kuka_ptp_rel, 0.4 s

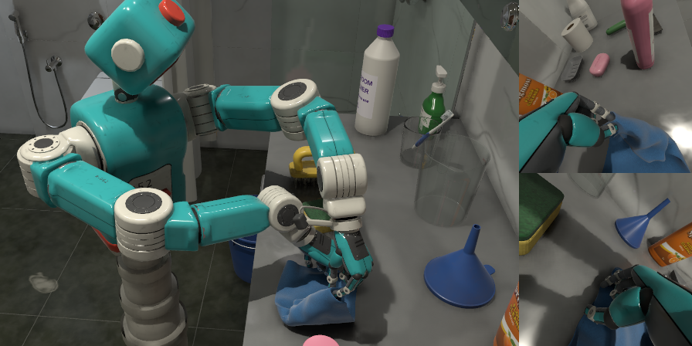R joints 94 -7 -94 66 -106 53 -137, 379 157 10, -13 9 -99, 77 63 -5, 17, tips 10 12 82, 10 49 82, 4 29 49, -6 27 43, -14 26 40. L joints 116 23 -110 60 108 -59 42, 479 71 98, -19 -27 -94, -98 0 20, 0, tips 8 -26 81, 11 -36 82, 4 -30 42, -6 -28 37, -14 -28 34. Torso joints 324. Camera 789 -336 654, -62 53 -58, 65 76 1

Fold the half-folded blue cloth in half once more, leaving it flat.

R: PTP_REL {A1 -0.12, A2 -4.81, A3 1.26, A4 -9.46, A5 4.28, A6 2.91, A7 -5.05}
R: GRIP(18.8)
R: SET_thumb({thumb_x 0.4, thumb_y 1.6, thumb_z 0.1})
